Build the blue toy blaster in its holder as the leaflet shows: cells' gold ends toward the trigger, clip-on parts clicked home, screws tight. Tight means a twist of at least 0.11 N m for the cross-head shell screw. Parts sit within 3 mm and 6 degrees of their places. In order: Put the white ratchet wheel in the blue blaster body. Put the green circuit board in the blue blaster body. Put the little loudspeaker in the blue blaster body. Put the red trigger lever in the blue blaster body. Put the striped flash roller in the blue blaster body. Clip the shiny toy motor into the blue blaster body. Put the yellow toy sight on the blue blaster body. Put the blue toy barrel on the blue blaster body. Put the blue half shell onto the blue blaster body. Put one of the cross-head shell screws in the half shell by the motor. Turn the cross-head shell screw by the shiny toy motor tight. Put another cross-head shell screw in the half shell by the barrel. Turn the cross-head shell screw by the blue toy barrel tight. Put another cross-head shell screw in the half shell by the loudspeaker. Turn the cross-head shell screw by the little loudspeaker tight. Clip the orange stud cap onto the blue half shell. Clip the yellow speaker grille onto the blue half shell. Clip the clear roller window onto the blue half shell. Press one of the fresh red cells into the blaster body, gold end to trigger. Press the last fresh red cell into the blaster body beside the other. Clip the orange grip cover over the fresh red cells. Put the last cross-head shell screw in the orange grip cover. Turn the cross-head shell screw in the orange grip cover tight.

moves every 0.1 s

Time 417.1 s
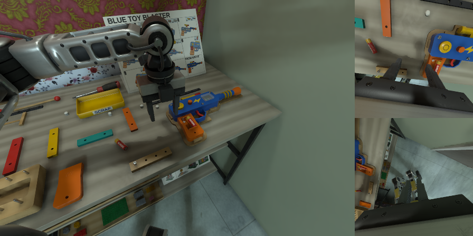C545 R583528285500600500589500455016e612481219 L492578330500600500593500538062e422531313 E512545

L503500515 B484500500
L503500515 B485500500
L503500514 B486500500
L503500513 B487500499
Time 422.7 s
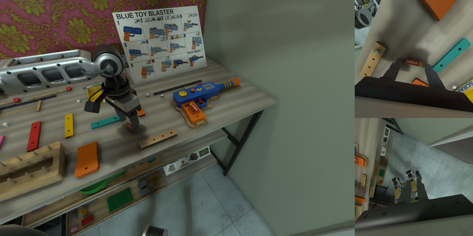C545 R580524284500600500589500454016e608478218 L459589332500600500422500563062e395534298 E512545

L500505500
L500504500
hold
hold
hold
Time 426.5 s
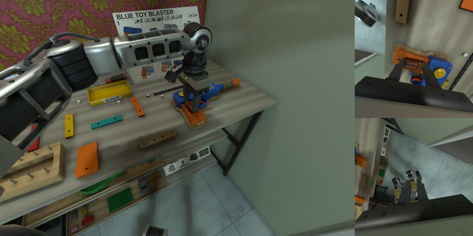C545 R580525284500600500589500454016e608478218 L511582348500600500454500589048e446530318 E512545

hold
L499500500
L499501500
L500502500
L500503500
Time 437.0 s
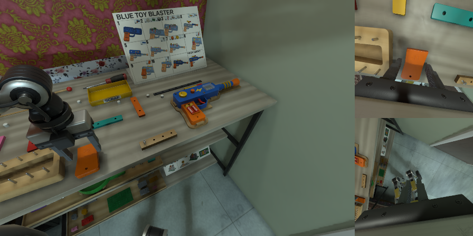C545 R580525284500600500589500454016e608478218 L434589304500600500592500540063e374529264 E512545

L501509500
L501509501
L502507500
L501505499
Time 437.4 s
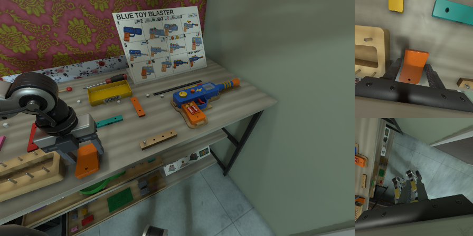C545 R580525284500600500589500454016e608478218 L435592304500600500592500540063e374530265 E512545

hold
L500501500
hold
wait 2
L500500500500501500493
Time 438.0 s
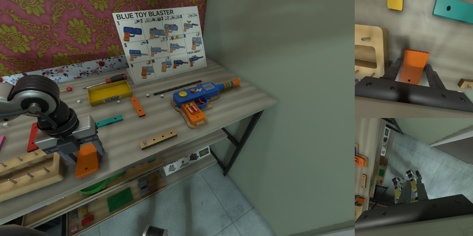C545 R580525284500600500589500454016e608478218 L435593304500600500592500540063e374530265 E512545

hold
L500500500500500500493
hold
L500500500500500500493
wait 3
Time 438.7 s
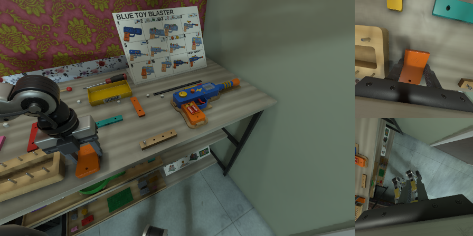C545 R580525284500600500589500454016e608478218 L435593304500600500592500539051e374530265 E512545

L502488501
L505476503
L514470508
L523470513
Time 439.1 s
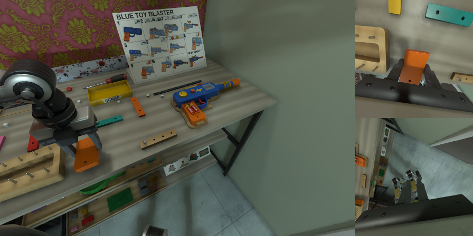C545 R580528283500600500589500454016e608481217 L438588305500600501592500539051e376533269 E512545

L531477518e519498543
L535486521e524497545
L538493521
L540498521
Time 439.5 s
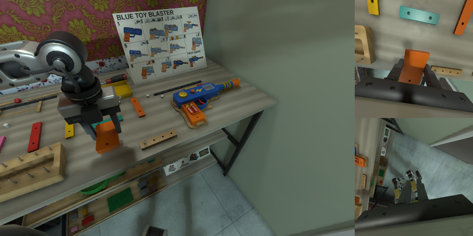C545 R580525284500600500589500454016e608478218 L452578314500600500592500539051e386530288 E512545

L541500522
L541500522
L541500522
L540500523
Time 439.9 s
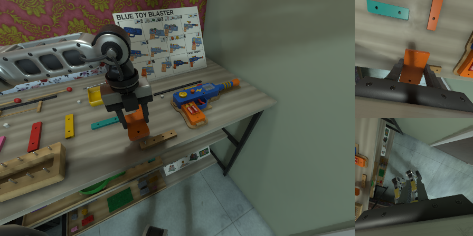C545 R580525284500600500589500454016e608478218 L471577324500600500592500539051e402531304 E512545

L540500523
L540499523
L539498524
L539498524
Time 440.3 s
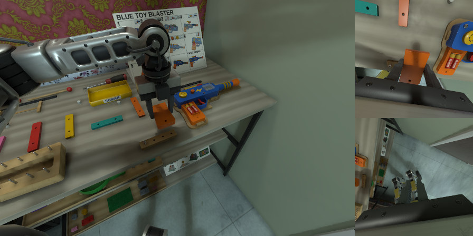C545 R580525284500600500589500454016e608478218 L488577334500600500592500539051e420531313 E512545

L540499524
L540501524
L539506524
L536511522
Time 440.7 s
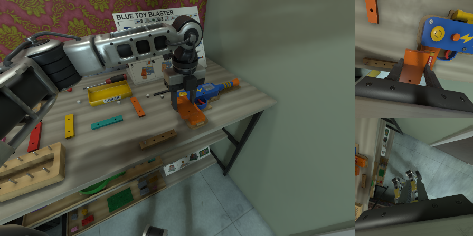C545 R580525284500600500589500454016e608478218 L506578344500600500592501539051e440530318 E512545

L524514516
L512513509
L503508504
L500503502
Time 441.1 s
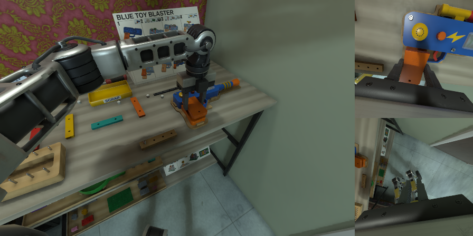C545 R580525284500600500589500454016e608478218 L513583349500600500592500539051e448532318 E512545

hold
L500500500
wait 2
L499501500
L498502500
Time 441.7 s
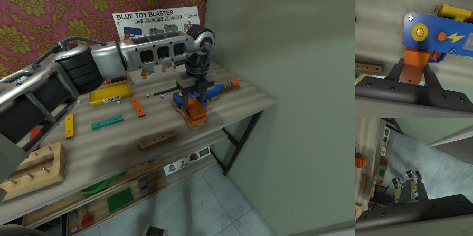C545 R580525284500600500589500454016e608478218 L513583349500600500592500539051e448532318 E512545

L497503500
L498504500
L499504500
L500504500
